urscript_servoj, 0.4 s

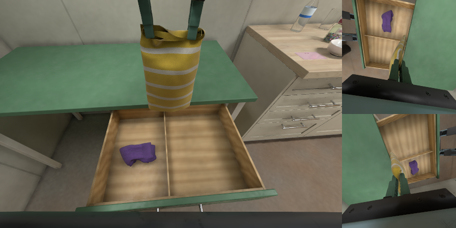R joints 145 10 -84 62 110 -107 -34, 559 -50 1128, -1 7 -100, -100 0 1, 8. L joints 144 11 -82 61 108 -108 -33, 562 52 1130, 0 -7 -100, 100 2 0, 5. Torso joints 351. Base. Head 0 51. Camera 209 0 1246, 63 0 -78, 0 -100 0
servoj([2.5333, 0.1816, -1.4603, 1.0748, 1.9139, -1.8739, -0.5868]) # right
rq_move(237) # right
servoj([2.5216, 0.1855, -1.4321, 1.0721, 1.8860, -1.8813, -0.5745]) # left
rq_move(244) # left
set_torso([0.351])
set_base([0.000, 0.000, 0.0000])
set_head([0.0012, 0.8894])

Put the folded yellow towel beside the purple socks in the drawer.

servoj([2.5335, 0.1834, -1.4599, 1.0771, 1.9141, -1.8736, -0.5865]) # right
rq_move(239) # right
servoj([2.5220, 0.1841, -1.4323, 1.0713, 1.8860, -1.8818, -0.5741]) # left
rq_move(240) # left
set_base([-0.022, -0.065, 0.0284])
